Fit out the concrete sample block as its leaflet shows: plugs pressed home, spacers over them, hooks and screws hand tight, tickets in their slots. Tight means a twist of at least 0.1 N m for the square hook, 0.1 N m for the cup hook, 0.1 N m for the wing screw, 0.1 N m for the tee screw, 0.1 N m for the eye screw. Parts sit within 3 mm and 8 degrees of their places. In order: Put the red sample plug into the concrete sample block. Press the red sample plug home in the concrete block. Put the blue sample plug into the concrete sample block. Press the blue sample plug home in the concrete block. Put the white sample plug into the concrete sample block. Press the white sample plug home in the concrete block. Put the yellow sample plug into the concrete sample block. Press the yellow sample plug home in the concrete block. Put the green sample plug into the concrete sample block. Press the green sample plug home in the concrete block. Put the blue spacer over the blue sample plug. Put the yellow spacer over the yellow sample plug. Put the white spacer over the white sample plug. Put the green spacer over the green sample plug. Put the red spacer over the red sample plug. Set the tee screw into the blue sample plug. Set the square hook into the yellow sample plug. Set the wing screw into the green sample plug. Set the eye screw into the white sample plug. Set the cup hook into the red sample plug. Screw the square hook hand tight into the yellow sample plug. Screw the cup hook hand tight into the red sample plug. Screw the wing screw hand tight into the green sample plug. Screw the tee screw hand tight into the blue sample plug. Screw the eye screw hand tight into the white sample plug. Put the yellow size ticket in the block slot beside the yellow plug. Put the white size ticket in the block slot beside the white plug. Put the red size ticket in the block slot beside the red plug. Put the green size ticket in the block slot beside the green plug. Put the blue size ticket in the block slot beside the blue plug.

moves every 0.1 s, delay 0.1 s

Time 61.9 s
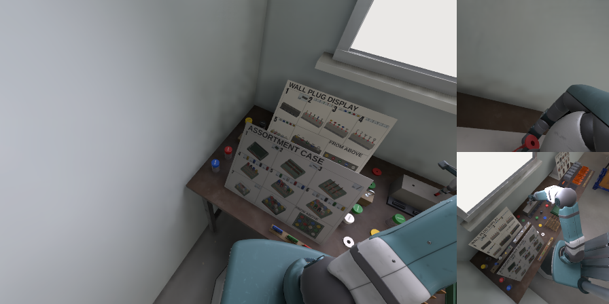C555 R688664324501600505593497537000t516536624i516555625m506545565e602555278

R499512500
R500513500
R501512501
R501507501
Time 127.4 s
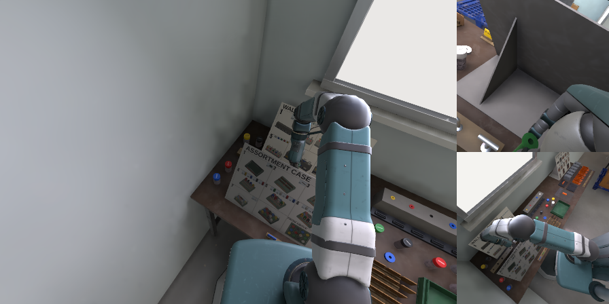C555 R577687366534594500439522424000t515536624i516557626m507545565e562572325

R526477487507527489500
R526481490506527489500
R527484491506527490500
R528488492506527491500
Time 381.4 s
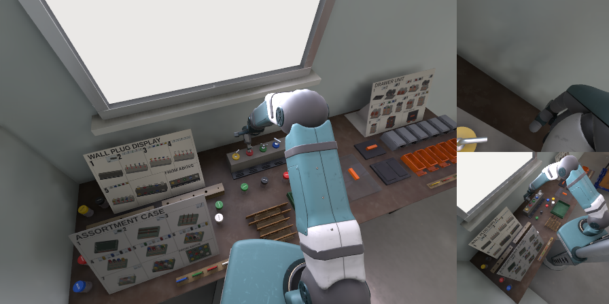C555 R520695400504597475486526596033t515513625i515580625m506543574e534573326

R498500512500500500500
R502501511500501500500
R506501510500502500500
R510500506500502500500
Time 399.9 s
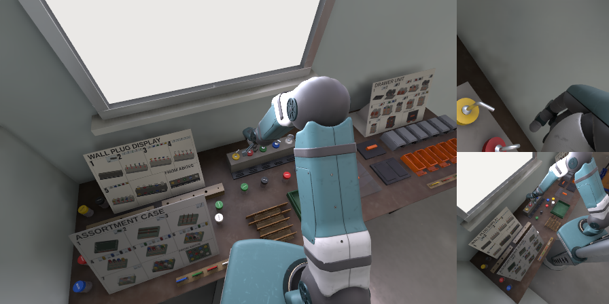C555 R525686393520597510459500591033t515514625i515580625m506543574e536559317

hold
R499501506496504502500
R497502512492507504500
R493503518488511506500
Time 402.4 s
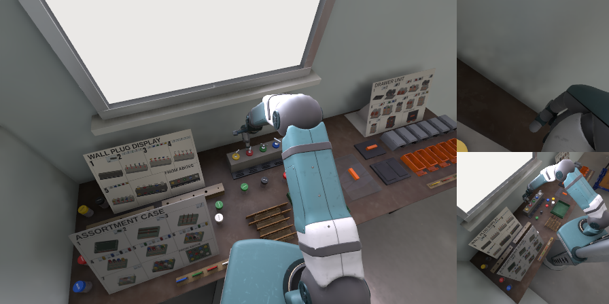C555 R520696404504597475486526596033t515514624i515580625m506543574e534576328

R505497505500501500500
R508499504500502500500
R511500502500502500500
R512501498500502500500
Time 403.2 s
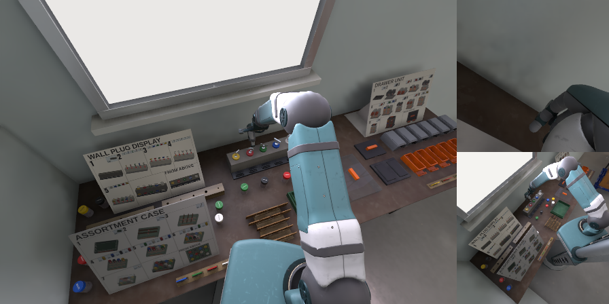C555 R526695403503597475490525596031t516516624i515580625m506543574e538574327

R497501489500499500500t499496501
R493501492500498500500
R490501495500498500500
R488501498500498500500t501500500
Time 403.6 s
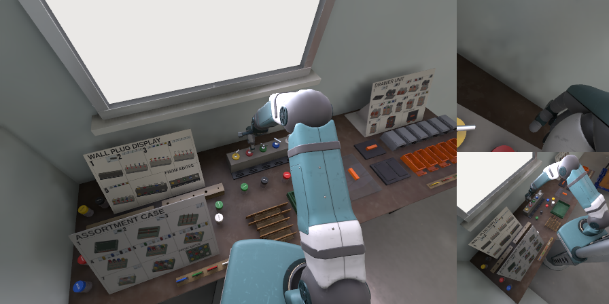C555 R524696399503597475488526596034t513513625i515580625m506543574e536572326

R487500501500498500500
R489500505500498500500
R493501508t502501500
R498501510
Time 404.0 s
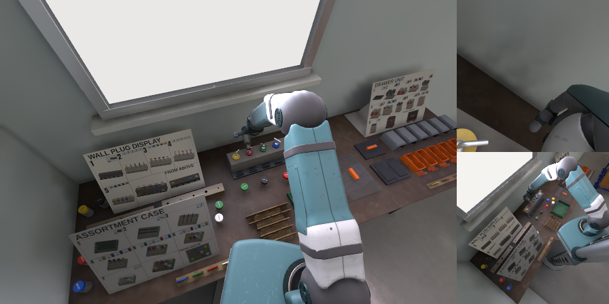C555 R520696401504597475486526596035t515512624i515580625m506543574e534574327

R501501512500501500500
R504501511t500503500
R508500509500502500500t499504500
R511500504500502500500t499501500
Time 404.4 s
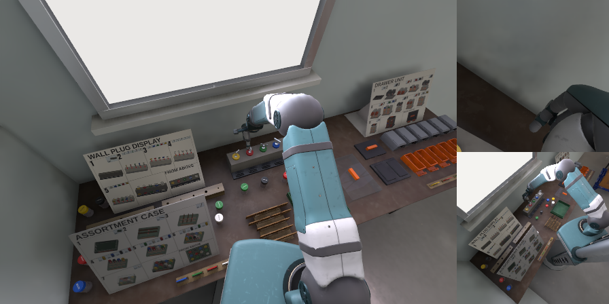C555 R521697405503597474487526596034t516513625i515580625m506543574e535577328

R512500500500502500500
R511500496500502500500
R510500493
R507499491500501500500
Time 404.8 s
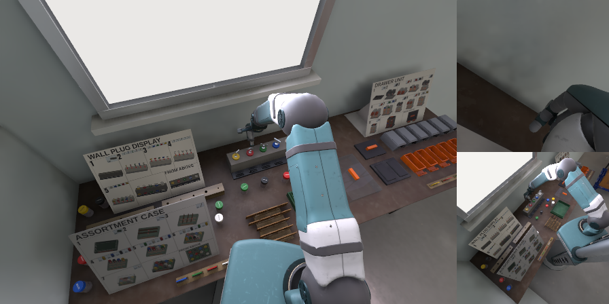C555 R526696404503597474490526596032t515515625i515580625m506543574e537576328

R503499489
R498499488500499500500t500497500
R495500489t500496500
R494500493500499500500
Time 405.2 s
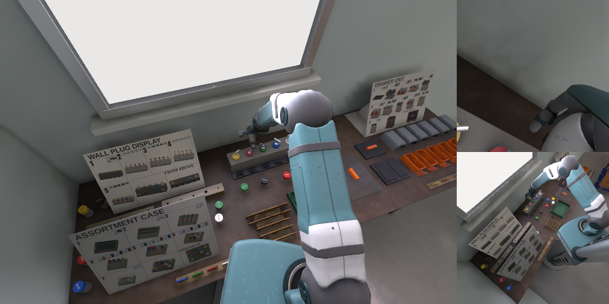C555 R525696400503597474489526596032t514515624i515580625m506543574e537573327

R494500497500499500500t501496500
R495500498
Rt501499500
R501501501t500501500
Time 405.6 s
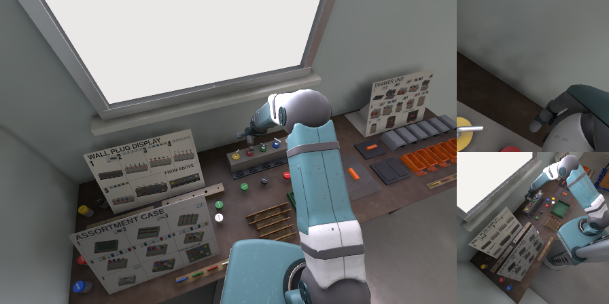C555 R524696398503597474488526596035t515512624i515580625m506543574e536572326

R505503503
R507505504500501500500
R507506505500502500500
R504507504
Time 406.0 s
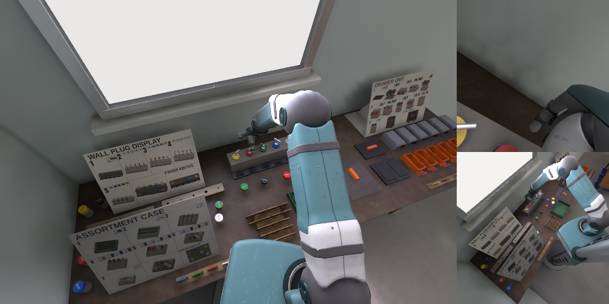C555 R526698400503597474490526596034t515513624i515580625m506543574e537575327

R501507503
R500507501
R500506500
R500505500
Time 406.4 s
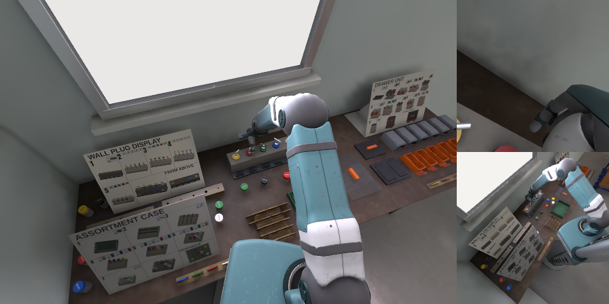C555 R526701401503597474490526596035t515512624i515580625m506543574e537577329

R500505500
Rt500502500
hold
R500500498t501504500
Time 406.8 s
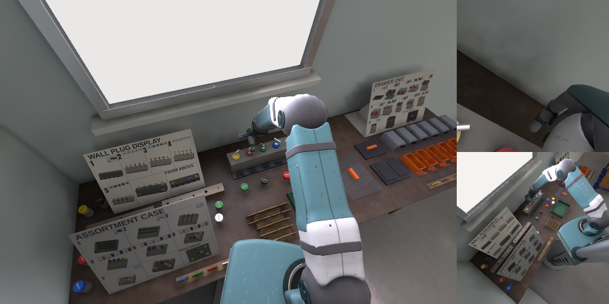C555 R526701401503596474490526596036t515511624i515580625m506543574e537578329

R501495498t501505500
R502486499
R503478499t500501500
R502474497503497499500t500499500
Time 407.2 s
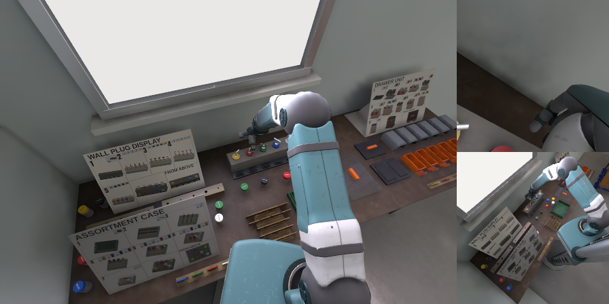C555 R527696401503597474490526596032t515515624i515580625m506543574e538573327

R500475494506493498500
R498481490510487495500
R497488487513482493500t500499500
R496493486515482492500
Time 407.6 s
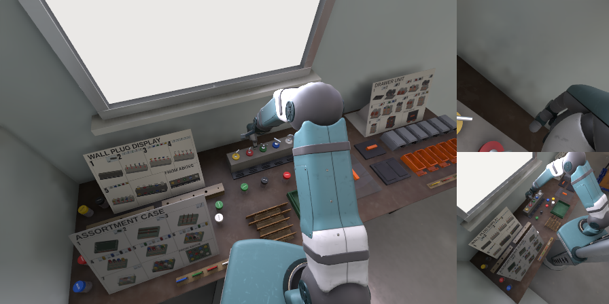C555 R526688397513599490474513596033t515514624i515580625m506543574e537563321

R496494486514483492500
R497496488511487493500
R498497491508491495500
R499499495
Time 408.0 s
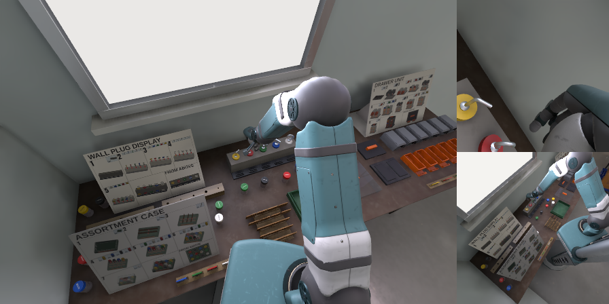C555 R525685393523597511455500589033t515513624i515580625m506543574e536559317

hold
hold
R500500500
R500500500
R501501503496504502500
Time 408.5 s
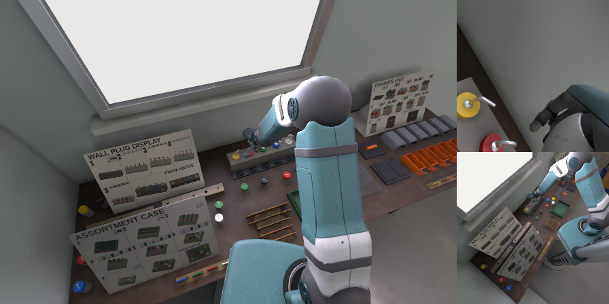C555 R525685393523597512455500589033t515513624i515580625m506543574e536558317

R501503507492509505500
R502504512488513507500
R502505514486517508500
R502507514485519508500
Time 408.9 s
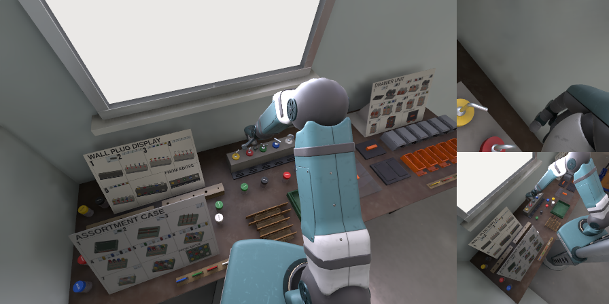C555 R526687396514599492472512595033t515513624i515580625m506543574e537562320

R502508513486518507500
R501515509490513504500
R499522504495507502500
R499525502498503501500
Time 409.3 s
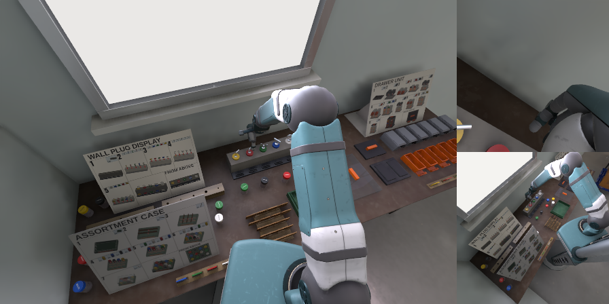C555 R525694399503597475489526596033t515513624i515580625m506543574e537571326

R501524501
R501517500
R500509500
R500504500
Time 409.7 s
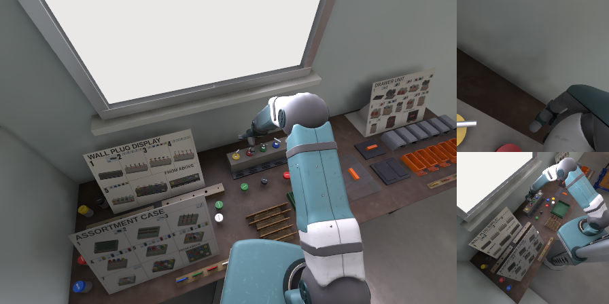C555 R525701400502597474490526596035t515512624i515580625m506543574e537576328

R500505499
hold
Rt500502500
Rt501503500
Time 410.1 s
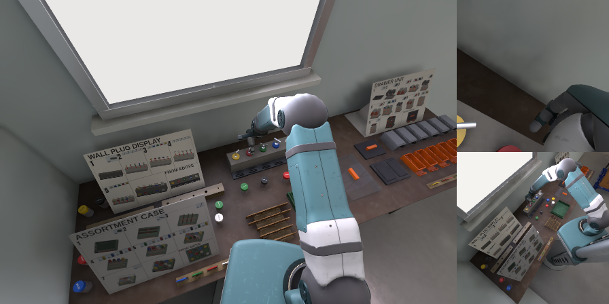C555 R525701400502596474490526596035t515512624i515580625m506543574e537577329

hold
R501503499t501503501
R502497499t501504501
R502490500
R500486500
R499486498501499500500t500499500
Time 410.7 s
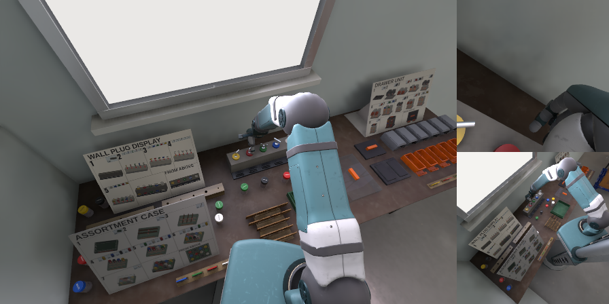C555 R526699400502597474490526596032t515515625i515580625m506543574e537574327

R496492497
R493497497500499500500
R491500498499498500500
R489501499500498500500
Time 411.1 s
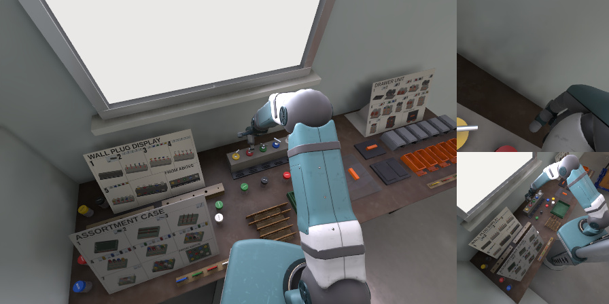C555 R524696399503597475489526596033t515514625i515580625m506543574e536572326

R489501502500498500500
R490500506500498500500t502500499
R493500509
R497500511
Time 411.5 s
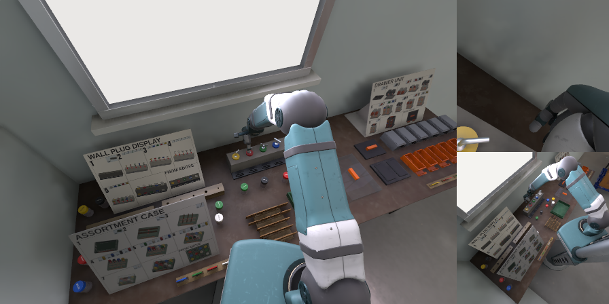C555 R519696400504597475486526596035t515511624i515580625m506543574e534574327

R501500511500501500500t501503500
R505500511
R509500508500502500500t499504500
R512501504500502500500
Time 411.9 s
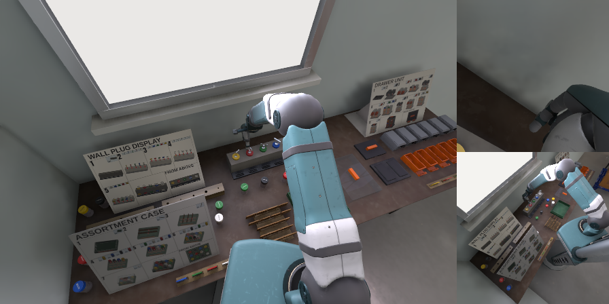C555 R520696405504597474487526596034t517512624i515580625m506543574e535577328

R513501500500502500500
R512501497500502500500t497501500
R509500493t497500500
R506499491500501500500t499499500
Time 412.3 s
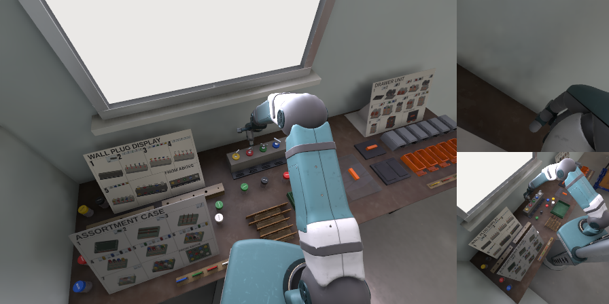C555 R525696404503597474490526596032t515515624i515580625m506543574e537576328

R502500489500500500500t499497500
R499500487t499494500
R495501486500499500500t499490501
R491502488500498500500t500485501
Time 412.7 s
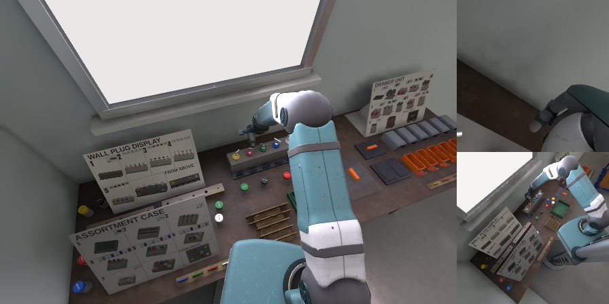C555 R526696401502597475490525596021t514525623i515580625m506543574e537573326

R489503490499497500500t501480502
R488503494t503478502
R488502498500498500500t508476502
R489502502t512477501
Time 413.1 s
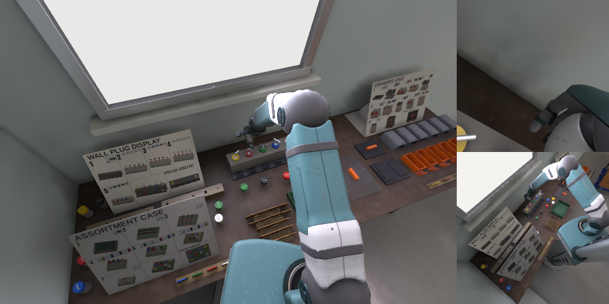C555 R521696400504597474487526596026t505521623i515580625m506543574e534573326

R492502504500500500500t516479500
R497502506t517482500
R503501507t516485499
R507500508500502500500t514489499
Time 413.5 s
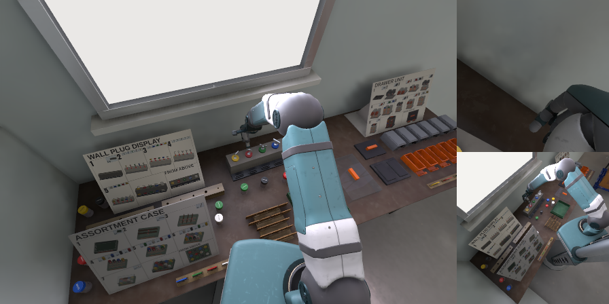C555 R519696403504597474485526595040t512507624i515580625m506543574e534576328

R507499505500503500500t513494499
R506498503t509498500
R505498501t502504500
R504500501t493511501
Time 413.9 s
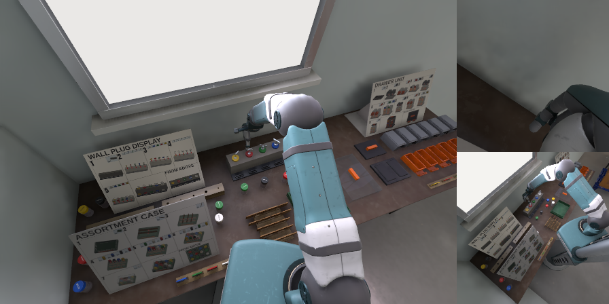C555 R521696406504597474487526596046t525501624i515580625m506543574e535577329

R500502500t491511500
R496503498t493508500
R493505496500499500500
R494506496
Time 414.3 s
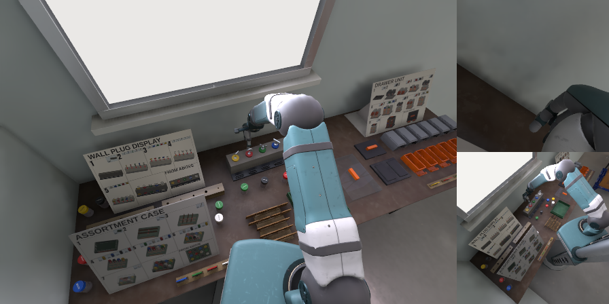C555 R521697405503597474487526596035t516512624i515580625m506543574e535578329

R497507497500499500500
R499508497
R500508498
R500506500
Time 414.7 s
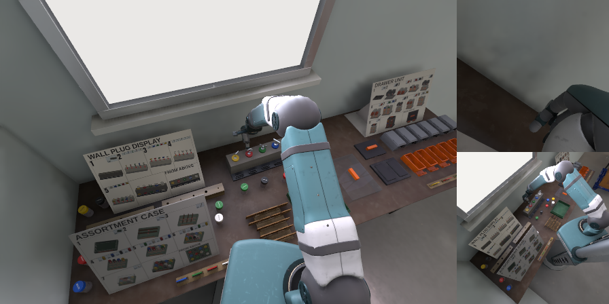C555 R519700404504597474486526596034t515513624i515580625m506543574e534579329

R500504500
R500505500
R501505499t500502500
R501504498
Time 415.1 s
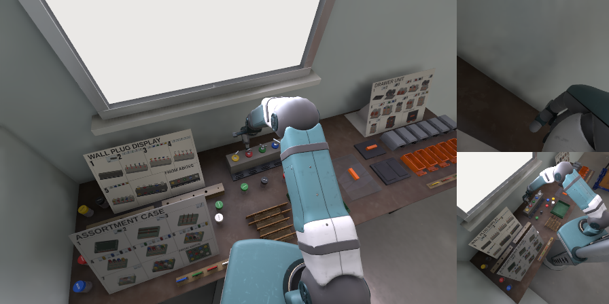C555 R519701404504596474486527595036t515511624i515580625m506543574e534580330

R501500498501500500500
R500496499t500503500
R499487500
R499478499501499500500t499500500
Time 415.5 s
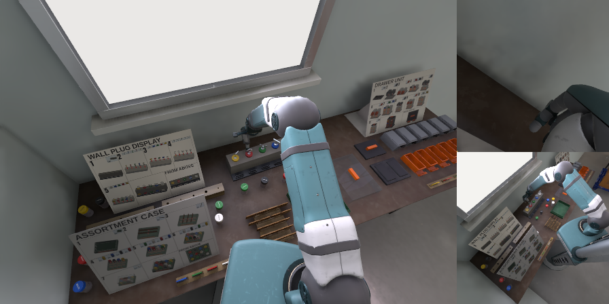C555 R519700403504596474486526595033t515514624i515580625m506543574e534578328

R500475497503497499500t500499500
R501476495505494498500t500499500
R504481488510489496500
R507488481514484494500
